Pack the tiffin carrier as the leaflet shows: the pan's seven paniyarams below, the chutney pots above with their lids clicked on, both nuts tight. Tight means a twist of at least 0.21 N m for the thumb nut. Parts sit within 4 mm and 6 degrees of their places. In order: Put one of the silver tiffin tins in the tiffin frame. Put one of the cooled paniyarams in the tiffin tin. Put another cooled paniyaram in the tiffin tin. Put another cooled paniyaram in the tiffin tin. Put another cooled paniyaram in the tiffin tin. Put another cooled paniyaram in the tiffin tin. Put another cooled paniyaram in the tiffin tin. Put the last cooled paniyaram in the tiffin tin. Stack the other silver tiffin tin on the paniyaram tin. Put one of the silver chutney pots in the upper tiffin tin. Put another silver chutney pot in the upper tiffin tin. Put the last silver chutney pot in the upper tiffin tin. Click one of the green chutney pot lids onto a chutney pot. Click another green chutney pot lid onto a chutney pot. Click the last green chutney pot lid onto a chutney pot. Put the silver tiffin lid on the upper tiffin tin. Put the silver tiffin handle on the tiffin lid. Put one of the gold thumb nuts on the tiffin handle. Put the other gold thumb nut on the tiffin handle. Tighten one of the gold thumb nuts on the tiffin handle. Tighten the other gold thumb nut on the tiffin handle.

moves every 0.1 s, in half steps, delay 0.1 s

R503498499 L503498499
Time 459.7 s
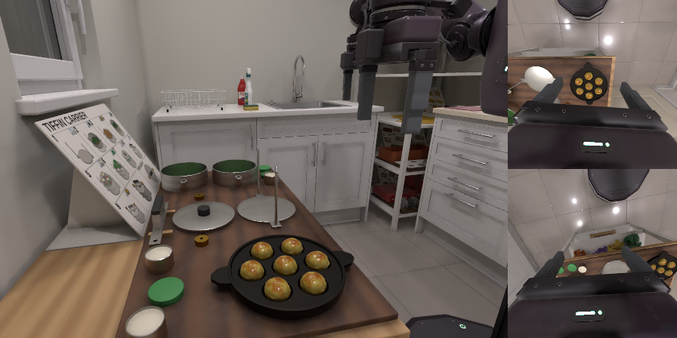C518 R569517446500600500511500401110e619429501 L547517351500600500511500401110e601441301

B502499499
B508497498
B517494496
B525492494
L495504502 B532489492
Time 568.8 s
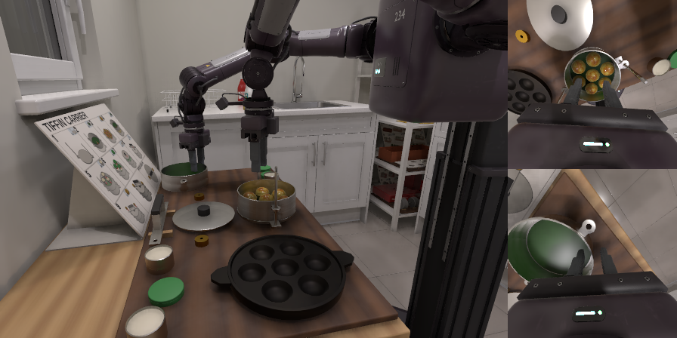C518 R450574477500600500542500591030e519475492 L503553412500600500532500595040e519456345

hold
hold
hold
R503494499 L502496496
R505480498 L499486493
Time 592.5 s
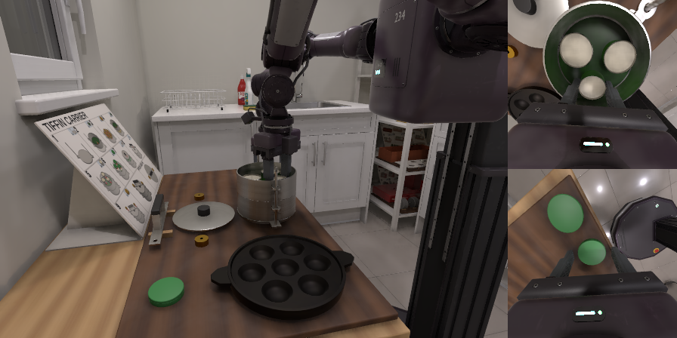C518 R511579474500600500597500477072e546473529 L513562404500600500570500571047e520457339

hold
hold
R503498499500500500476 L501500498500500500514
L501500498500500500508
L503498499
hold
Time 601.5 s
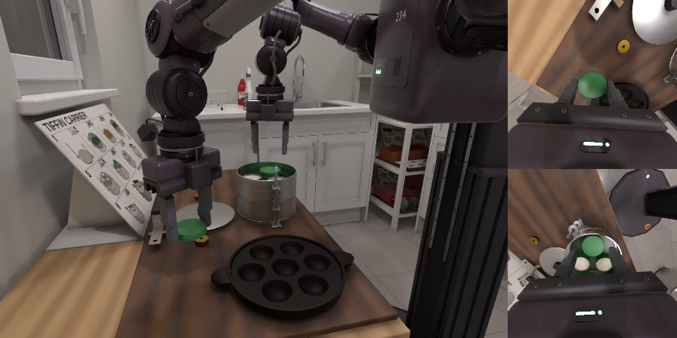C518 R510544422500600500598500481062e525446490 L475558353500600500567500574053e531463311

R499488606500462500500e548492581 L571454593e493462526
R497508618500458500500e552506588 L571456593e491460536
R497514623500456500500e557514586 L569454592e491452543
R497516623500456500500e561518581 L570456590e490456549
R498516621502456501500e563522573 L570454590e490456554
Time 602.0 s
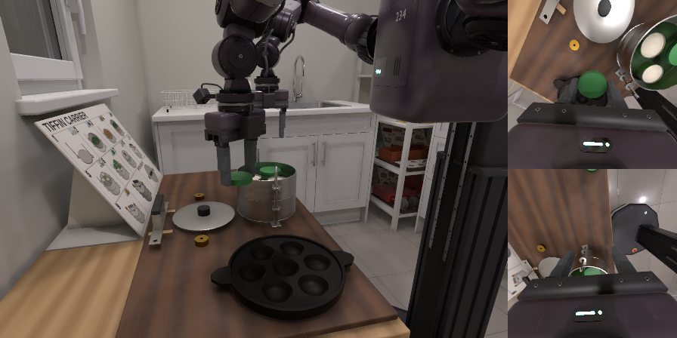C518 R508542450500600499599500516073e539445513 L494545378500600500567500574053e530452318

R499516619502454501500e565528565 L567462584e493456557
R498518621502454501500 L562474577e491470556
R498532609502460501500e556552554 L550498564
R498554591502466501500e534564538 L535526545
R497574566503474499500e516566526 L521542524
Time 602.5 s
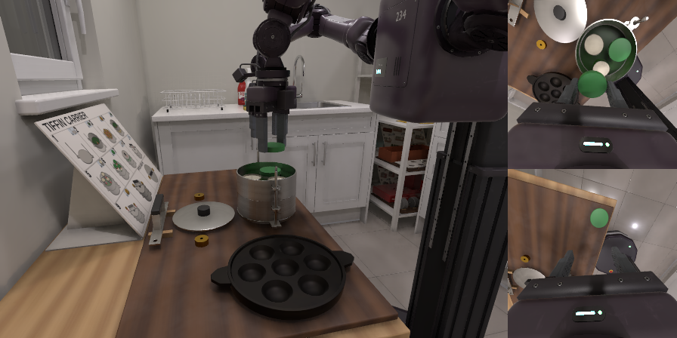C518 R508548483500600499584501554073e558455532 L511538400500600499567501574053e527443333

R499582538503486499500e498556512 L510542507
R501574516502494501500e491542504 L504528500
R501552503e492532503 L504512497
R503530499e490520497
Re493508496
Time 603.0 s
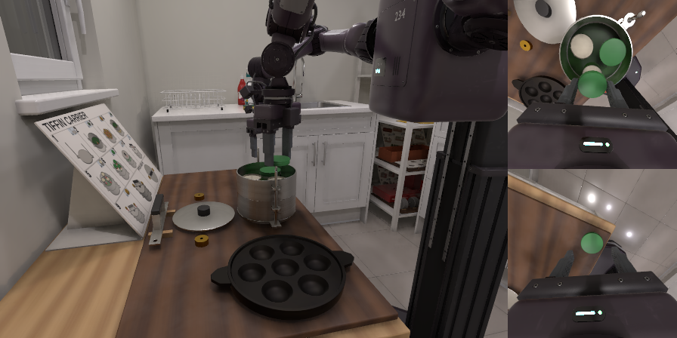C518 R507567493501600500576500565073e560469536 L513547404500600500567500574053e524447337

hold
R502496496
hold
hold
hold
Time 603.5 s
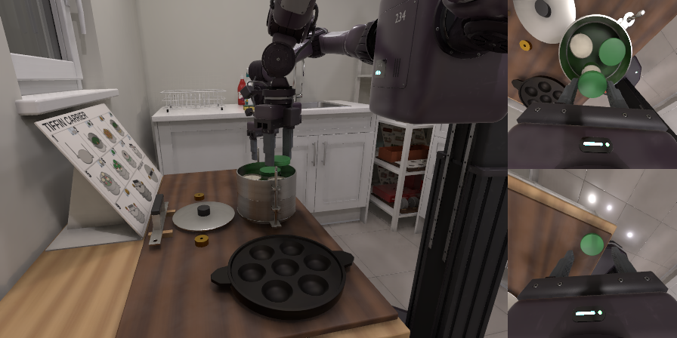C518 R507569493500600500576500565073e559470536 L514547404500600500567500574053e524448337

R502498496 L502500496
R503498495 L503500495
hold
hold
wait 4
R502512501 L500518500
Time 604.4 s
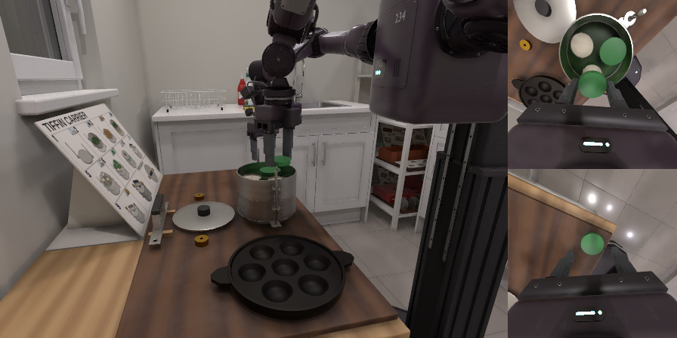C518 R507569493500600500576500565073e559470536 L514547404500600500567500574053e524448336

R502526501e488518496 L499538502
R500538500e489524499 L499546502
R501542498e487524495 L501542498
R503534499e490518497 L501530498
R504522497e491514495 L502518496
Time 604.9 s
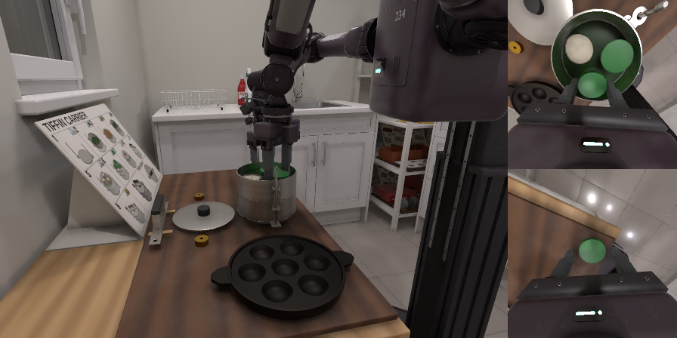C518 R507578493501600500576500565073e557474535 L513557404501600499567500574053e521452339

R503510499e493506496 L504514497
Re495504497 L504514497
L503510499
hold
hold
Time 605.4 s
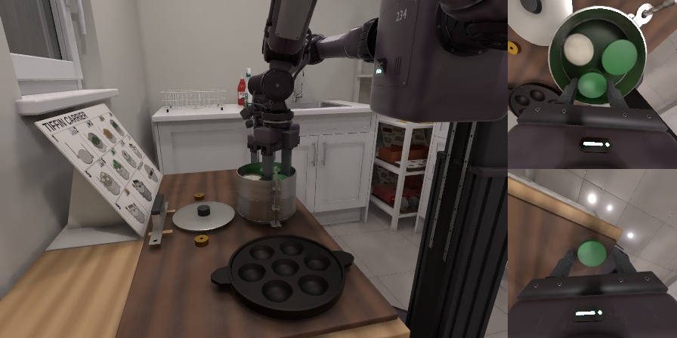C518 R507580493500600500576500565073e557476535 L513559404500600500567500574053e521454339

hold
R501498498500500500476 L504510497500500500515
L504510497500500500508
hold
hold
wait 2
